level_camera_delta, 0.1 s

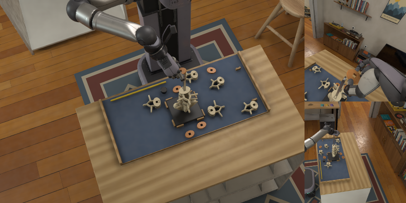R 9 1315 741, 41 90 16, 34 2 -94, 15, tips 16 20 91, 14 57 91, 6 38 52, -9 36 47. Base. Camera 2475, -7 90 43, 100 7 0

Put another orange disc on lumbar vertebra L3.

R506501504503498504485t500508496i501492497m500499500r500500500 B500500500
